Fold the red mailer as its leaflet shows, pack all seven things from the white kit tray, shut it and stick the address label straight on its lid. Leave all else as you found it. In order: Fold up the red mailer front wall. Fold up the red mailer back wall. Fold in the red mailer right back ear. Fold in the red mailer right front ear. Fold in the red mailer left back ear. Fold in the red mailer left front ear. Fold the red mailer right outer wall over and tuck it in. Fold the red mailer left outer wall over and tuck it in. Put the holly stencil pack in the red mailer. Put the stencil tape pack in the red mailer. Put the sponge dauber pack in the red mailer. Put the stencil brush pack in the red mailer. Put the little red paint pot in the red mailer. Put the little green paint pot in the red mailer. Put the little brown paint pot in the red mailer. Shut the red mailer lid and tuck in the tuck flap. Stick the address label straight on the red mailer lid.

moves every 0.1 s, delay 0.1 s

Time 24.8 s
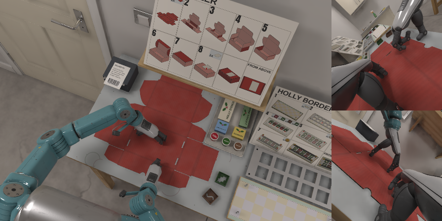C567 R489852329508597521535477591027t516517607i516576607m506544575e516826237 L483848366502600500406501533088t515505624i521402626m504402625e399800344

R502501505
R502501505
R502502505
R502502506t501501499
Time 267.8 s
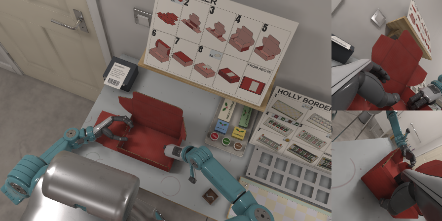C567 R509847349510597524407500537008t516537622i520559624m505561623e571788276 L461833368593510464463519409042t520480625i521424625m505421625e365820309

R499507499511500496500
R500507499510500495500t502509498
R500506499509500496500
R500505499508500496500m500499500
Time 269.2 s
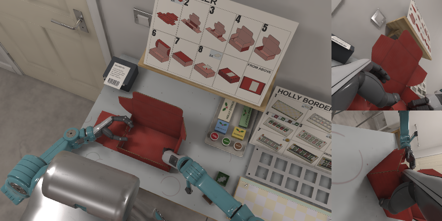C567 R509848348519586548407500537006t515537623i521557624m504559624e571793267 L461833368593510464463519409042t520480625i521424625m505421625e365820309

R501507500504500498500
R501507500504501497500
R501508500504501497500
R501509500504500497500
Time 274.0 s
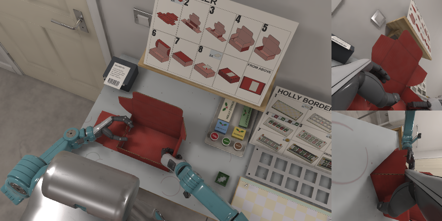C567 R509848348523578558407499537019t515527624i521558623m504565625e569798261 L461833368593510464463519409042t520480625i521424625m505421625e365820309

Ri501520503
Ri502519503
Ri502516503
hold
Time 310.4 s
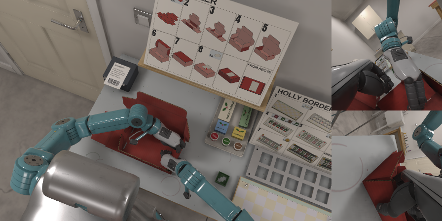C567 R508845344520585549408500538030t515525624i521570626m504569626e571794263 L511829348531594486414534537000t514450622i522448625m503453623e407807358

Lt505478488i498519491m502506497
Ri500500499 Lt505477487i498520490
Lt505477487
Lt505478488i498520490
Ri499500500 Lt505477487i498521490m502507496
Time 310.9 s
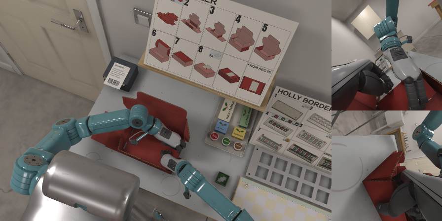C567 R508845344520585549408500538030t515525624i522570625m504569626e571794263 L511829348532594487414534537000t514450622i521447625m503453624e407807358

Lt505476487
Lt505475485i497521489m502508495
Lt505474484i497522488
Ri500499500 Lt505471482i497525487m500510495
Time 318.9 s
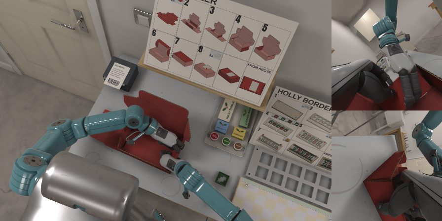C567 R507845344521585549408500538027t515526624i521567626m504567625e571795263 L509832350536592486415538537008t515465624i522441625m504441625e403808358

Li499505499
hold
Li499506499
hold
Rt500504499
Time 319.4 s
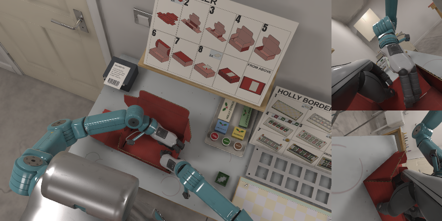C567 R507845344521585549408500538027t515526625i521567626m504567625e571795263 L509832350535592486415538537009t515465624i521440626m504441625e403808358

Li499507498m499496504
hold
Li500508497
hold
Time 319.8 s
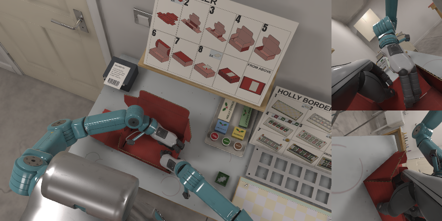C567 R507845344521585549408500539026t515526625i521567626m504567625e571795263 L509832349536592486415538537009t515465624i521441626m504441626e403808358

Lm500495504
hold
Rt501503499 L498522501i499506498
Lm499493504
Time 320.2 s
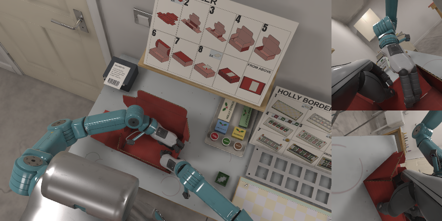C567 R507845344521585549408500538026t515526624i521567626m504567625e571795263 L509832350535592486415538537007t515465624i522442625m504443625e403808358

hold
Lm500492504
hold
hold
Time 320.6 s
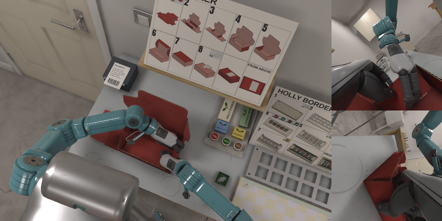C567 R507845344521585549408500538026t515526624i521567626m504567625e571795263 L509832350535592486415538537008t515465624i521441625m504442625e403808358

Li499507498
hold
Lm500493504
hold
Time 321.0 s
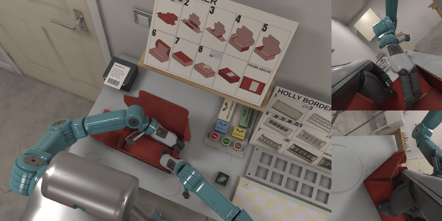C567 R507845344521585549408500538026t515526624i521567626m504567625e571795263 L509832350535592486415538537009t515465624i521440626m504441625e403808358

Li499508498
Rt500504500 Li499509498m500494504
hold
Lm500495504
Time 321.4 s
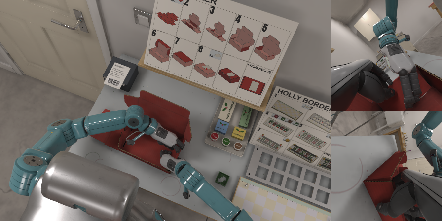C567 R507845344521585549408500538027t515526624i521567626m504567625e571795263 L509832350535592486415538537009t515465624i521440626m504440626e403808358

Li499510497
Rt500505499 Lm500496504
Li500510496
hold
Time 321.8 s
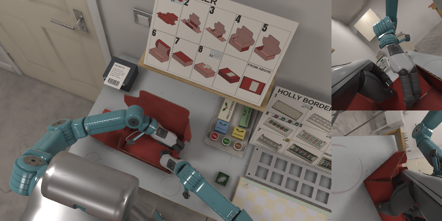C567 R507845344521585549408500539026t515526625i521567626m504567625e571794263 L509832350536592486415538537008t515465624i521441626m504441626e403808358

hold
Li499508497m500493504
hold
Rt501504499 Lm499492504
R501501501 Lm499491504
R503501500
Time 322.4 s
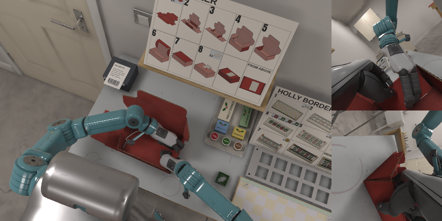C567 R507845344521585549408500538025t515527624i521567626m504567625e571795263 L509832350535592486415538537007t515465624i521443625m504443625e403808358

R504501500t501503499 Li499507497
R504501500
R505501500 Li499508497m500491504
R505502499 Lm500492505
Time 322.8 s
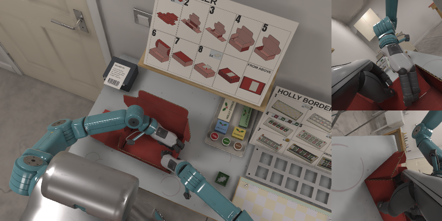C567 R508845344520585549408500538023t516529624i521568626m504567625e571794262 L509832350535592486415538537008t515465624i521441625m504441625e403808358

R505502499t500498500
R505502500t499497501i500498499 Li500510497
R505501500 Li500511497
R505501500
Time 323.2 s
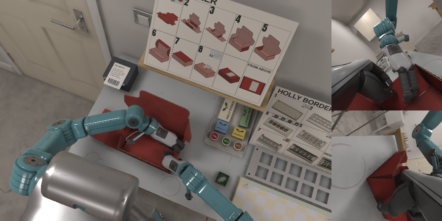C567 R510845343520585549408500538025t515527624i521569626m504567625e572793261 L509832350536592486415538537009t515465624i521440625m504441625e403808358

R505501499
R505502499i500497499 Li499512497m499494504
R505502499i500496499
R505502499i500494499m501499500
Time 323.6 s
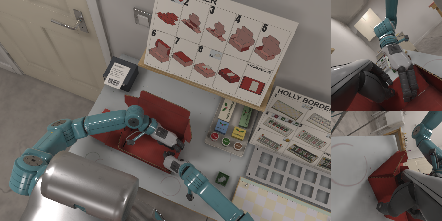C567 R511845343520585549408500538028t515526624i521571625m504569626e572792260 L509832350536592486415538537010t515465624i521440626m504440626e403808358

Li499513495m499495503
Ri500492499m501497499 Lm499496503
Ri500491499 Li499514495
R504503500 Lm500496503
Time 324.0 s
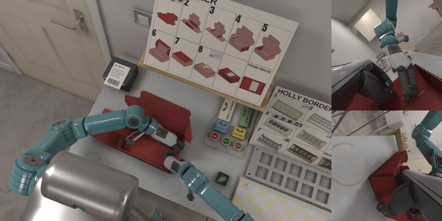C567 R511845343520585549408500538029t515526624i521571626m504569626e573792260 L509832349536592486415539537009t515465624i521440626m504441626e403808358

Ri500490498m500496499 Li500514495
Ri499489498 Lm500496503
Rm500496499 Li500514494
Ri499488497m500495498 Li499514494
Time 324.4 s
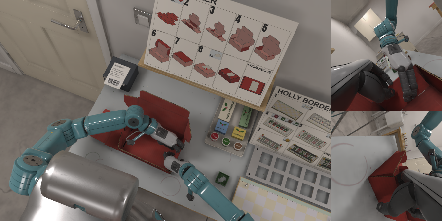C567 R511845343520585549408499538028t515526624i521570626m504569626e573792260 L509832350536592486415539537008t515465624i521441626m504441626e403808358

hold
Ri500487497
R505502500t500505500i500493499m500498500 L498521501
R503502500i500496499m500499500 L498519501
R500502501t500505500i500497499 L499516500m499493503
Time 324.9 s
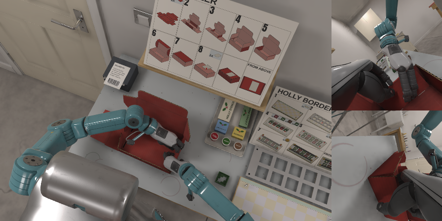C567 R511845343520585549408499538027t515527624i521570626m504569626e573792260 L509832350536592486415538537007t515465624i521442625m504443625e403808358

R498502502t500504500 L499513500
R498501503t500504500 L499512500i499512496m499491504
R499501502t500504500i500499500 L499512500
Rt500504500 Li499511496m500490504
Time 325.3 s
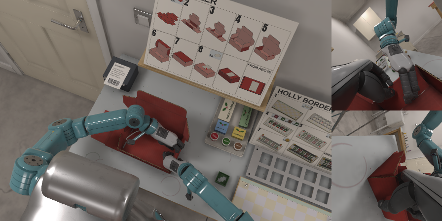C567 R510846343520585549408500538020t515533625i521569625m504568626e572793261 L509832350534593486415537537006t515465624i521443625m504444624e404808358

Rt500504500 L499512500m500489504
Rt500504500 Li500510496
Rt500504498i500495499m500498499
Rt502519492i499485496m500493498 Lm500488504
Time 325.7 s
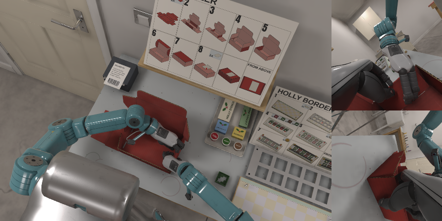C567 R510846343521585549408500539017t515537625i521569626m504568625e572793261 L509832350534593486414536537006t515465624i521443625m504444625e404808358

Rt504532483i499476491m500488495 Li499510497m499488505
Rt505537479i499474490m500487495 Li499509497
Ri499476490 Lm499487505
Ri498481492
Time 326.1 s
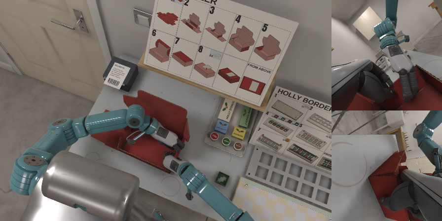C567 R511846343521585549408501539003t516542622i522560623m504561623e572793261 L509832350533593486414536537006t515465624i521444625m504444624e404808358

Li499508497m499486505
hold
Li499507497m499485505
hold
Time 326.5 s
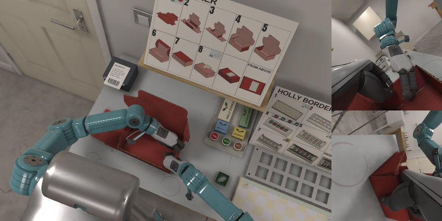C567 R511846343521585549408501539003t515542622i520561624m504561623e572793261 L509832350533593486414536537006t515465624i521443625m504443625e404808358

Li500507497
Li500508498m500485505
Li500508498m500485506
hold
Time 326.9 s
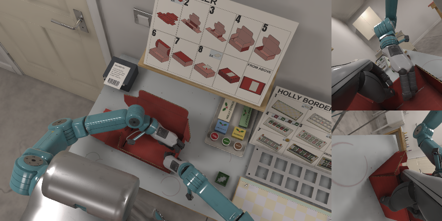C567 R511846343521585548408501539003t515542622i520561624m504561623e572793261 L508832350533593486414536537007t515465624i521442625m504442625e404808358

hold
hold
hold
Rm501492496 Lm499487505
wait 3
Rt504530483i500483493 Li499509496
Rt503524488i501488496m500495498 Lm498487505
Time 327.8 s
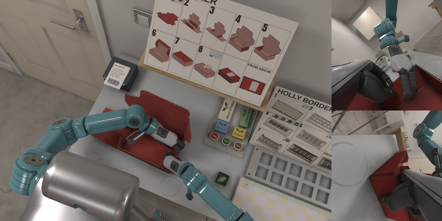C567 R511846343521585548408501539003t515542623i520560624m504560623e572793261 L509832350534593486414536537008t515465624i521441626m504441625e404808358

Rt502517493i501492498m500497499
Rt501513495i501495499m500498500
Rt500511496i500497499m500499499 Li500509497
Rt500509496i500498499m500500499
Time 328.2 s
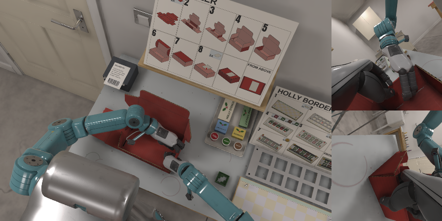C567 R511846343521585549408501539005t515541623i521561624m504561623e572793261 L508832350534593486415536537008t515465624i521441625m504441625e404808358

Rt500508497i500499500 Lm499487505
Rt500506498i500500501 L499513500
Rm500500501 L499515500
L499516500
Rt500508498i500498499 L498518501
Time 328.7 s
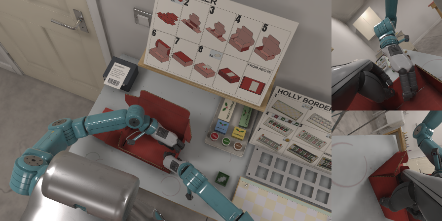C567 R510846343521585549408501539007t515540623i521562625m504561623e572793261 L509832350534593486415537537008t515465624i521441625m504441625e404808358

L498519501i500510497
L498520501m499488505
hold
hold
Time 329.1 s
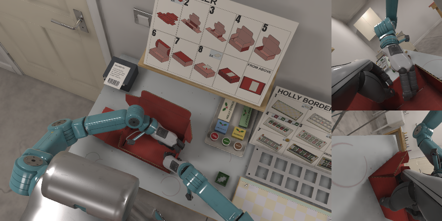C567 R510846343521585549408501539007t515539624i521561625m504561624e572793261 L509832350535593486415538537009t515465624i522440626m504440626e403808358

L498520500i499512496
Lm499490505
Li499513496
Ri500499500
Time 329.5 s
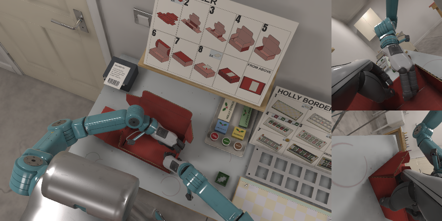C567 R510846343521585549408501539007t515539624i521561624m504561624e572793261 L509832350535592486415538537009t515465624i522440626m504440626e403808358

Lm499491504
Li499514495
hold
Lm499492504
hold
Li499514495
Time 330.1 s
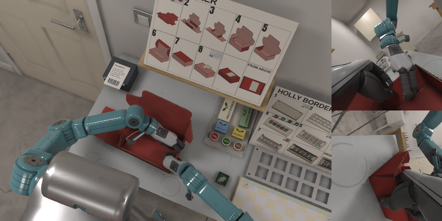C567 R510846343521585549408501539007t515539624i521561625m504561624e572793261 L509832350535592486415538537009t515465624i521441626m504441626e403808358

hold
hold
Lm500491504
Lm500490504
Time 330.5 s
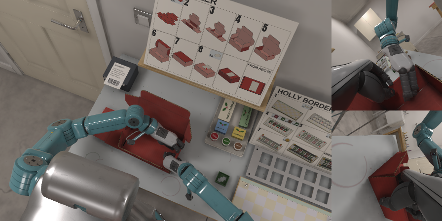C567 R510846343521585549408501539007t515540624i521561625m504561624e572793261 L509832350535592486415538537007t515465624i521442626m504442626e403808358

Li498513495
hold
hold
hold
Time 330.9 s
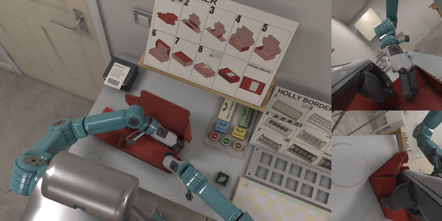C567 R510846343521585549408501539007t515540624i521561625m504561624e572793261 L509832349535593485415538537007t515465624i520442625m504442626e403808358

Li500513495
hold
Rt501508497
hold
Li499512495m499488503
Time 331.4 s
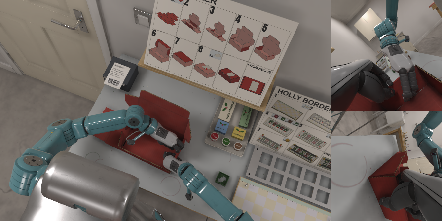C567 R510846343521585549408501539006t515540624i521561625m504561624e572793261 L509832350535592485415538537007t515465624i521442625m504443625e403808358

hold
Lm499488504
Li500511496
hold
Lm499488505
Li500511497
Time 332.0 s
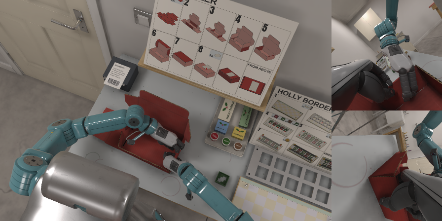C567 R510846343521585549408501539006t515540624i521561625m504561624e572793261 L509832350535593485415538537007t515465624i521443625m504442624e403808358

hold
Li500511497m499488505
hold
hold
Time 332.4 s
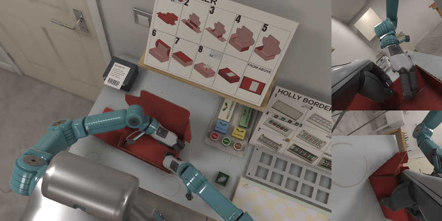C567 R510846343521585549408501539006t515540624i521561625m504561624e572793261 L509832350535593485415538537008t515465624i521442626m504441625e403808358

Li499511496
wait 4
Lm499490504
hold
hold
hold
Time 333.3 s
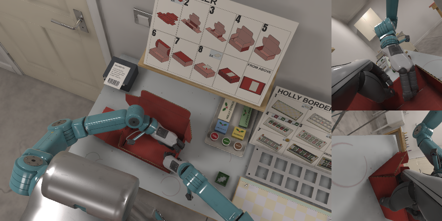C567 R510846343521585549408501539007t515540624i521561625m504561624e572793261 L509832350535592485415538537008t515465624i521442626m504441625e403808358

hold
Li499511495
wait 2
Lm500490505
hold
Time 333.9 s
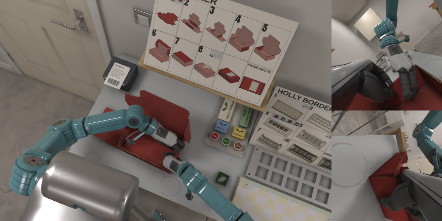C567 R510846343521585549408501539006t515540624i521561625m504561624e572793261 L509832350535593485415538537008t515465624i521442625m504442625e403808358

hold
Li499510497
Lm500489506
hold
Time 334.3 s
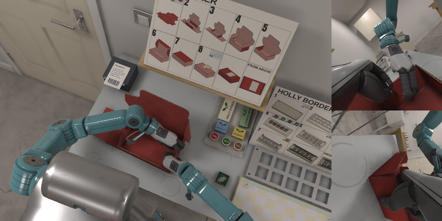C567 R510846343521585549408501539006t515540624i521561625m504561624e572793261 L509832350535593486415538537007t515465624i521442625m504442625e403808358

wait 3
Li500510497
hold
hold
Li499510497
Rt501508497
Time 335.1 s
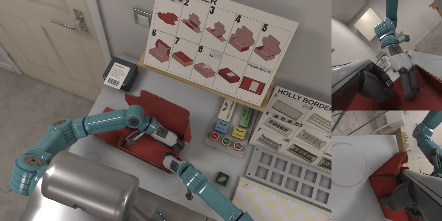C567 R510846343521585549408501539006t515540624i521561625m504561624e572793261 L509832350535593486415538537008t515465624i522442625m505442625e403808358

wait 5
Lm499490504
hold
hold
Li499510496
hold
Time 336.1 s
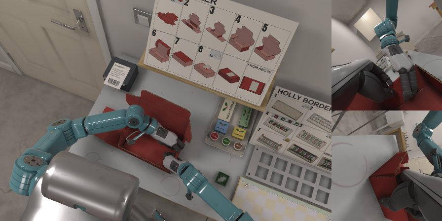C567 R510846343521585549408501539006t515540624i521561625m504561624e572793261 L509832350535593486415538537008t515465624i521442626m504441626e403808358

Lm499491504
Rt502508498
hold
hold
hold
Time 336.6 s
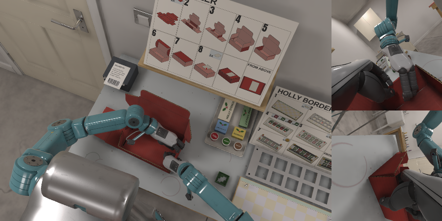C567 R510846343521585549408501539006t515540624i521561625m504561624e572793261 L509832350535593486415538537008t515465624i521442625m504442625e403808358

Rt501508497 Li499509496
hold
hold
Li499509497
hold
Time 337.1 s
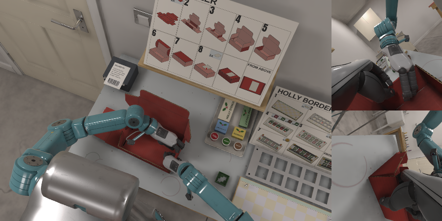C567 R510846343521585549408501539006t515540624i521562625m504561624e572793261 L509832350535593486415538537007t515465624i521442625m504442625e403808358

hold
Lm500490505
Li500509497
Li500509498
Lm500490506
Li499509498
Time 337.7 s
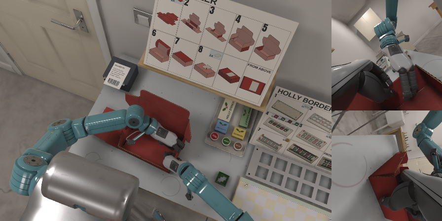C567 R510846343521585549408501539006t515540624i521562625m504561624e572793261 L509832350535593486415538537008t515465624i521442625m504442625e403808358

hold
hold
hold
Li499511496m500492503
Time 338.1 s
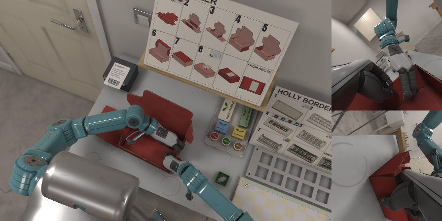C567 R511846343521585549408501539007t515539624i521561625m504561624e572793261 L509832350535592486415538537009t515465624i521440626m504440627e403808358

Li499512496
Li499512495
hold
Li499513495m500493502
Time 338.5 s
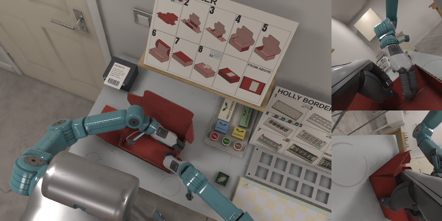C567 R511846343521585549408501539007t515539624i521561625m504561624e572793261 L509832350535592486415538537010t515465624i521440626m504440627e403808358

hold
Li500513495m500493503
Li500514495
Lm500493503
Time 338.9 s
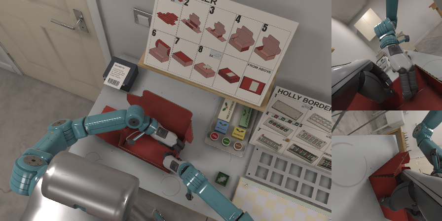C567 R510846343521585549408501539007t515540624i521561625m504561624e572793261 L509832350535592485415538537009t515465624i521440626m504441626e403808358

hold
hold
hold
hold
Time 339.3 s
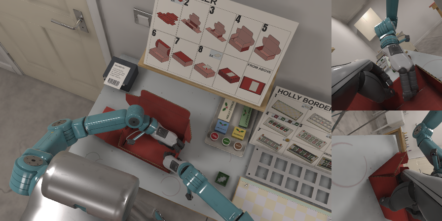C567 R510846343521585549408501539007t515540624i521561625m504561624e572793261 L509832350535592485415538536007t515465624i521442625m505442625e403808358

hold
Li499513496m499491503
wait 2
Lm499491503
hold
